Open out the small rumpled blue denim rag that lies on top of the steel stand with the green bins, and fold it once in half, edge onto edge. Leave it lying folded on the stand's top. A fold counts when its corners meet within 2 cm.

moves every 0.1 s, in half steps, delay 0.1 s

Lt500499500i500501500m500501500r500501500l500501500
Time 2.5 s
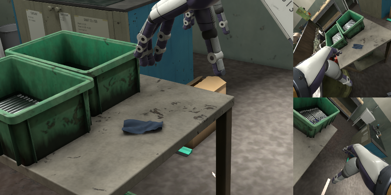C524 R534572520500600500421500561096t515488623i521606624m504606625r487607622l472604602e625517548 L513552406500600500579500439096t515512623i521394624m504394625r487393622l472396602e566553335

L494508511500498500500t500489501i500512501m500512500r500512500l500509505
L484520530502494499500t500488501i500514501r500512500l500508504
L472534550503490497500t500486501i500513500m500512500r500512500
L465544567505486496500t500487500i500512500m500512500r500512500l501511503
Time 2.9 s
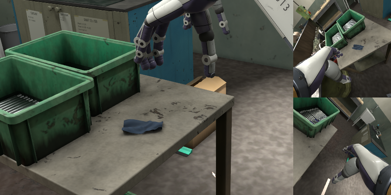C524 R534572520500600500421500561096t515488623i521606624m504606625r487607622l472604602e625517548 L510555410501600501581500441080t515501624i521407625m504405625r487404622l472404607e565551335

L461550574505484496500t500488500i500512500m500512500r500512500l500513502
L458552576507484496500t500488500i500512500m500512500r500512500l500512501
L459552575507484496500t500489500i500512500m500512500r500512500e469366537
L458554574507482496500t500490500i500507500m500512500r500512500l500508499e462376560
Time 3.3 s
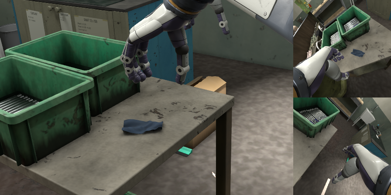C524 R534572520500600500421500561096t515488623i521606624m504606625r487607622l472604602e625517548 L502565425504600504587499450050t515486625i521423625m504420625r488420622l473420610e561531337

L458560571506484498500t500492500i500505500m500505500r500505500l500502499
L458566568506486498500t500497500i500503500m500505500r500504500l500503500
L460576558504490499500t500501500i500501500m500501500l500503500
L464582544t500495498i500504499m500503499
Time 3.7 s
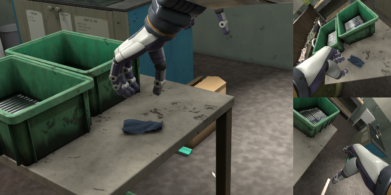C524 R534572520500600500421500561096t515488623i521606624m504606625r487607622l472604602e625517548 L494578439506600508591498459033t515477625i521430625m504429625r488429622l473425609e552510351

L470580529503498500500t500499500i500501500m500501500r500501500
L478568517t500494499i500503500m500502500
L485546507t501490498i500505499m500503499
Lt500501500i500499500m500499500
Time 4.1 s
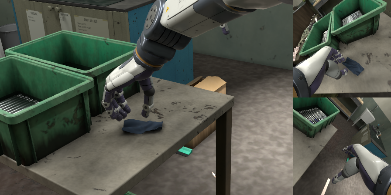C524 R534572520500600500421500561096t515488623i521606624m504606625r487607622l472604602e625517548 L488593445506599509592498461027t515473624i521432625m504431625r488430622l473428609e544508364

L498502501m500499500
hold
hold
L500504503
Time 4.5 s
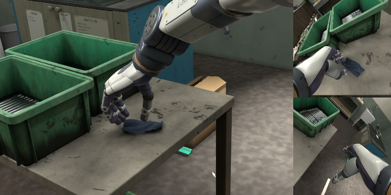C524 R534572520500600500421500561096t515488623i521606624m504606625r487607622l472604602e625517548 L488594445506599509592498461029t515475624i521431625m504431625r488430622l473428609e543509365

L501506504
L502508509500498500500
L502506509
L502508509500498500500
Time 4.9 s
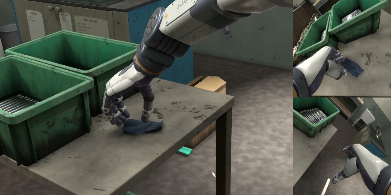C524 R534572520500600500421500561096t515488623i521606624m504606625r487607622l472604602e625517548 L488595446506599509592498461030t515476624i521431625m504431625r488430622l473428609e543509366

L502508509500498500500
L504508507
L504508507500498500500
L502508509
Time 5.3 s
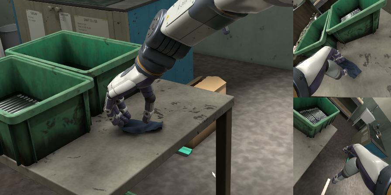C524 R534572520500600500421500561096t515488623i521606624m504606625r487607622l472604602e625517548 L488597448506599509593498462030t515476624i521431625m504431625r488430622l473428609e542509368

L502508509500498500500
L501508504
L501510502
L500510500
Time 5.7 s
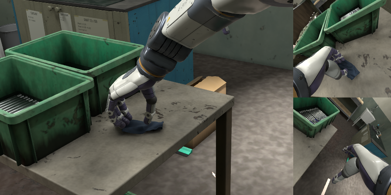C524 R534572520500600500421500561096t515488623i521606624m504606625r487607622l472604602e625517548 L489599449506599509593498463030t515476624i521431625m504431625r488430622l473428609e541510370

L500510500
L500510500
L500510500
L500510500
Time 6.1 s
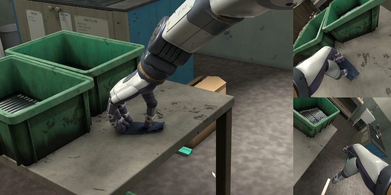C524 R534572520500600500421500561096t515488623i521606624m504606625r487607622l472604602e625517548 L489601449506599509593498464030t515476624i521431625m504431625r488430622l473428609e541511371

L500508500e498496510
L500510500e499488514
L500500500m500499501e500504497
hold
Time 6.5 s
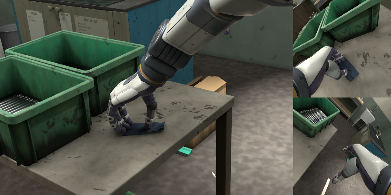C524 R534572520500600500421500561096t515488623i521606624m504606625r487607622l472604602e625517548 L489602449505599509593499463029t515476624i521431625m504432624r488430622l473428609e540510372

Lm500498501
hold
hold
hold
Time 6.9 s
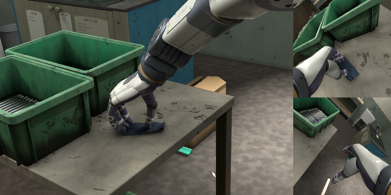C524 R534572520500600500421500561096t515488623i521606624m504606625r487607622l472604602e625517548 L489601449505599509593498463030t515476624i521431625m504431625r488430622l473428609e540511371

L513506494491500502500t500508500i500492500m500490500r500492500l500492500
L525508489485498505500t500520500i500480500m500479500r500483500l500481499
L529508488485498505500t500521500i500479500m500471499r500484501l500480498
L525508489489500502500t500515500i500485500m499474499r500485500
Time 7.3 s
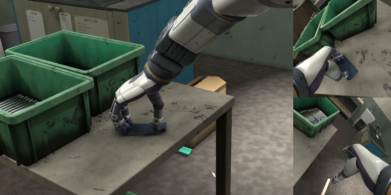C524 R534572520500600500421500561096t515488623i521606624m504606625r487607622l472604602e625517548 L492602448503600503593498464057t515489624i521417626m504417625r487418622l472414609e540510371

L516508491i500492499m499482498
L512506492496500498500m500491499
L507498496500500497500i500499500m500498500
L506488498502498496500i500501501m500506502
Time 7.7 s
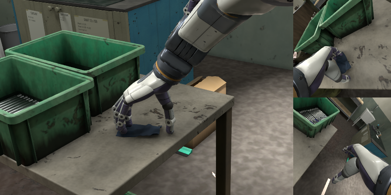C524 R534572520500600500421500561096t515488623i521606624m504606625r487607622l472604602e625517548 L495602446502600499593498464085t515499624i521404624m504395623r487407622l473406607e541510371

L508474501506492495500i500502501m500511502
L520464501506486495500i500503500m500510501
L538468501508480493500
L552480500509480495500m500503500
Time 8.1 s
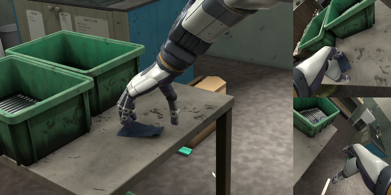C524 R534572520500600500421500561096t515488623i521606624m504606625r487607622l472604602e625517548 L498596446505600504596496471078t515499624i521407625m504406625r487407622l473406607e543508368

L557494498507480496500
L552506500505482496500
L538520501502486496500
L523528502500490497500
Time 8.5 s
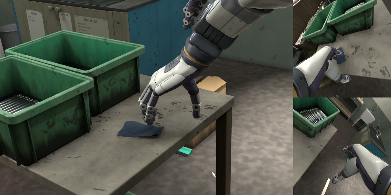C524 R534572520500600500421500561096t515488623i521606624m504606625r487607622l472604602e625517548 L508595446507599509598495483077t515499624i521408625m504408625r487407622l473406607e544508364

L510530502500494500500
L501526502497498500500
L500518503486500502500
L503510503477504504500
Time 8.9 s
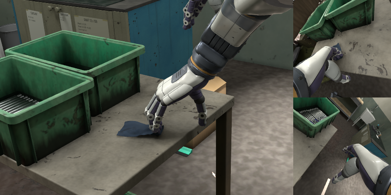C524 R534572520500600500421500561096t515488623i521606624m504606625r487607622l472604602e625517548 L511601447507599508599494488076t515499624i521408625m504409624r487407622l473406607e542510368

L508508493481516503500m500499501
L511508480492528499500
L515506471497534497500
L515508468497536497500m500500501
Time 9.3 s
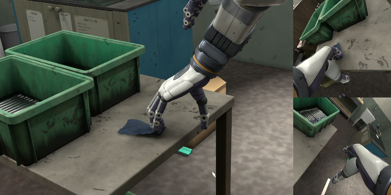C524 R534572520500600500421500561096t515488623i521606624m504606625r487607622l472604602e625517548 L513601445504600497597496475077t515499624i521407625m504407625r487407622l473406607e542507371

L513508473500536497500
L515508474500536497500m500501501
L513508473499536496500
L512506474499534496500m500503501
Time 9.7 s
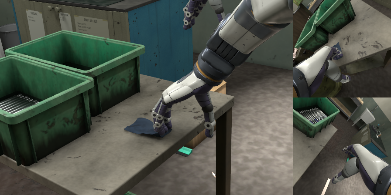C524 R534572520500600500421500561096t515488623i521606624m504606625r487607622l472604602e625517548 L515601440503600496587496452078t515499624i521407625m504405625r487407622l473406607e546510359

L508502482499522496500
L503494492499510498500m500503501
L497478500500502500500
L490460506501500502500
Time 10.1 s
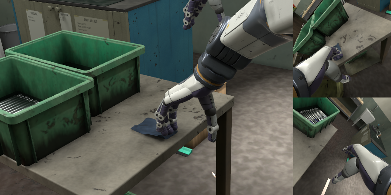C524 R534572520500600500421500561096t515488623i521606624m504606625r487607622l472604602e625517548 L516600437503600495580495440076t515499624i521407625m504408626r487407622l473406607e550512352

L465454512503500503500m500499499
L439460518503500503500
L430478521503500503500
L438494517503500503500
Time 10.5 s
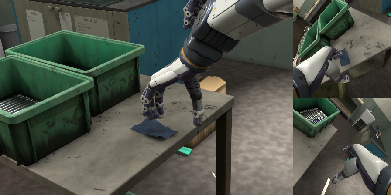C524 R534572520500600500421500561096t515488623i521606624m504606625r487607622l472604602e625517548 L510593439501600497580497441077t515499624i521407625m504408625r487407622l473406607e551508354

L463500509503500503500
hold
hold
hold
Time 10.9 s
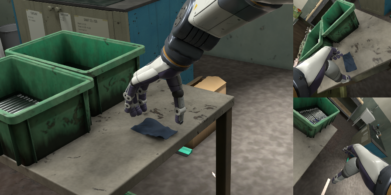C524 R534572520500600500421500561096t515488623i521606624m504606625r487607622l472604602e625517548 L501592441500600498580499440077t515499624i521407625m504408625r487407622l473406607e549506358

L497510503497512497500t500493500i500508500m500506500r500505500l500508502
L497520505495522494500t500496500i500503500m500501500r500507500l500506502
L501532504495516494500t501485500i500508500m500504500r500507500l500505501
L507538502496506495500t500495500i500506500m500505500r500504500l500505500
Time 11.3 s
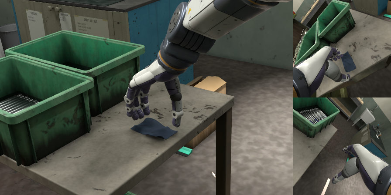C524 R534572520500600500421500561096t515488623i521606624m504606625r487607622l472604602e625517548 L501594442502600496574496433068t515494624i521412625m504410625r487413622l473412609e548505360

L508538501t500496500r500504500
L503532500t499499500i500503500m500505500r500505500
L500522500t499500500i500501500m500501500
L502510499t501487499i500507500m500503500r500505500l500503500
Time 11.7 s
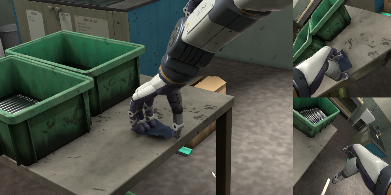C524 R534572520500600500421500561096t515488623i521606624m504606625r487607622l472604602e625517548 L502601442503600495574494433055t515488624i521419625m504417625r488418622l473417609e545506364

L512510487503500503500t500499500i500500501r500500499l500501500
L523512475505500506500t501493499i500505500m500503500r500505500l500505500
L534514463508500509500t500505500i500498500r500498500l500498500
L538516459512500514500m500501500r500498500
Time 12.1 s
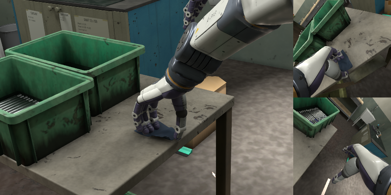C524 R534572520500600500421500561096t515488623i521606624m504606625r487607622l472604602e625517548 L505602440499600498574500432046t515481624i521421625m504420625r488422622l473421609e547510358

L537518463519500518500l500497500
L533520471524500524500
L523520480525500526500m500500501
L515520487526498527500e585636445
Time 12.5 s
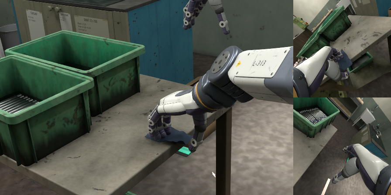C524 R534572520500600500421500561096t515488623i521606624m504606625r487607622l472604602e625517548 L511604434483598513572521434053t515486624i521418625m504419625r487419621l472417609e559532338

L508520493525500526500i500502501
L505520496524500524500i500501500m500503500
L503514497516500515500
L502510499m500504500
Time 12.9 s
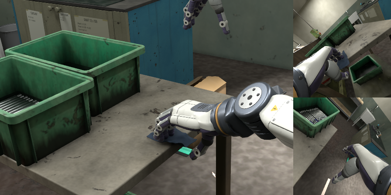C524 R534572520500600500421500561096t515488623i521606624m504606625r487607622l472604602e625517548 L511606433465589529566545440053t515486624i521419625m504417626r487419621l472417609e576558330

Li500502500
Lm500504500
Lt501493500
Lt501484501m500504500
Lt501482500
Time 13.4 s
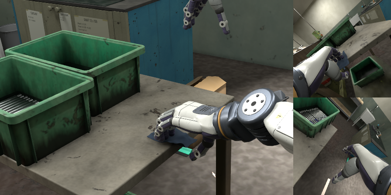C524 R534572520500600500421500561096t515488623i521606624m504606625r487607622l472604602e625517548 L511606433464588530565547440051t516485624i521419625m504418626r487419621l472417609e579562330

Lt502482499
Lt503481497
hold
hold
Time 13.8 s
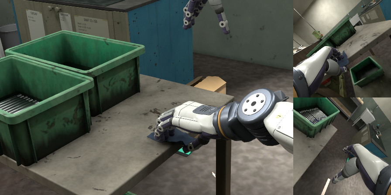C524 R534572520500600500421500561096t515488623i521606624m504606625r487607622l472604602e625517548 L511606433464588530565547440028t518462624i521420625m504418626r487419621l472417609e579562330

hold
hold
hold
L499500498490500488500
L497496500479500476500
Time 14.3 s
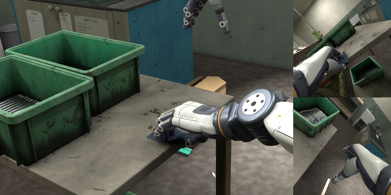C524 R534572520500600500421500561096t515488623i521606624m504606625r487607622l472604602e625517548 L511606433464588530565547440020t519454622i521420625m504418626r487419621l472417609e579562330

L497492503472500471500
L497494503471498470500
L495494504471498470500
L494494505473500468500e435396556
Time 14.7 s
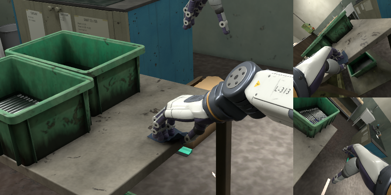C524 R534572520500600500421500561096t515488623i521606624m504606625r487607622l472604602e625517548 L511604433479597516571526435020t519454622i521420625m504419625r487419621l472417609e565542333

L492496507473500468500e440396568
L489496509471500470500
L488496510471500470500
L485498510471498470500
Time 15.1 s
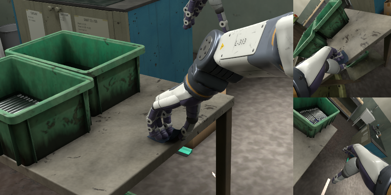C524 R534572520500600500421500561096t515488623i521606624m504606625r487607622l472604602e625517548 L511602434500600498574499432017t519454622i521422625m504422625r487419621l472417609e553521346

L484498512471498470500
L483498514472500471500
L483498514474500470500
L486498512474500470500
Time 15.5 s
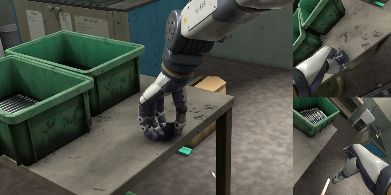C524 R534572520500600500421500561096t515488623i521606624m504606625r487607622l472604602e625517548 L508600436517597481572475435015t519454622i521424625m504423625r487419621l472417609e545506364

L488498510472500471500
L489498512472500471500
L489498512472500471500
L491498511475500471500
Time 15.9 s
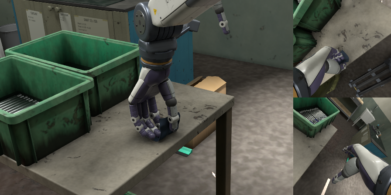C524 R534572520500600500421500561096t515488623i521606624m504606625r487607622l472604602e625517548 L506598438538585463563447443015t519454622i521424625m504423625r487419621l472417609e540505379

L495500507484500482500
hold
hold
hold
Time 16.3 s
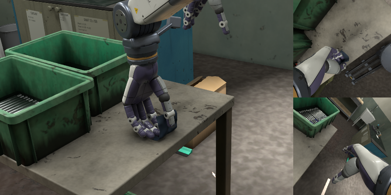C524 R534572520500600500421500561096t515488623i521606624m504606625r487607622l472604602e625517548 L505597439548574454555433450015t519454622i521423625m504424625r487419621l472417609e537507389

Lt502489494
Lt504479487
hold
hold
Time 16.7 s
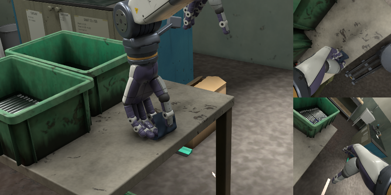C524 R534572520500600500421500561096t515488623i521606624m504606625r487607622l472604602e625517548 L505597439548575454555433450005t521443616i521423625m504424625r487419621l472417609e537506389

hold
hold
hold
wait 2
L503502495508500509500t493539515m500496500r500501500
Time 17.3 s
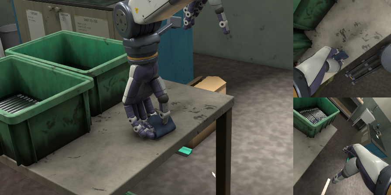C524 R534572520500600500421500561096t515488623i521606624m504606625r487607622l472604602e625517548 L505597439548575454555433450000t523433609i521423625m504424625r487419621l472417609e537506389

L508504491517500520500t492549516i500497500m500495500r500501500
L511502488525500526500t494541511i500496500m500494500r500500501
L509500489525500526500t497524502r500499500
L506496492525500526500i500496501
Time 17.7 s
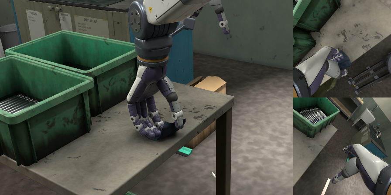C524 R534572520500600500421500561096t515488623i521606624m504606625r487607622l472604602e625517548 L506598438537586464564449442044t516479625i521421625m504419625r488419622l472417609e539504380

L505490496525500526500m501500500
L503482497526500527500i501500500m500501500
L500476500525500526500i500502500
L498476504525500526500m500501500
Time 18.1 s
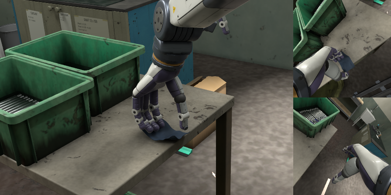C524 R534572520500600500421500561096t515488623i521606624m504606625r487607622l472604602e625517548 L506596438519596480571473435053t515486624i521419626m504419625r487419622l472417609e545504367

L495478507525500526500
L491484508525500526500
L491490508524500524500
L494496505514500517500
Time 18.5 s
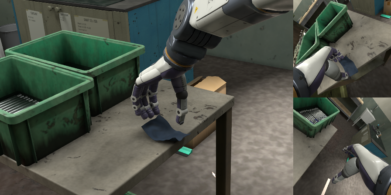C524 R534572520500600500421500561096t515488623i521606624m504606625r487607622l472604602e625517548 L504592440501600497574498433052t515487624i521420626m504419625r487419622l472417609e550508355

hold
hold
hold
hold
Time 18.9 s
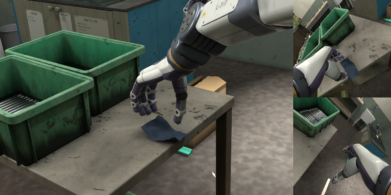C524 R534572520500600500421500561096t515488623i521606624m504606625r487607622l472604602e625517548 L503591441495600502574505433052t515487624i521420626m504419625r487419622l472417609e551511352

L503512495498496494500t500507500i500493500m500493500r500493500l500494500
L503524492495492488500t500514500i500486499m500486500r500486500l500487498
L505528493492492488500r500488500
L505524496491496489500
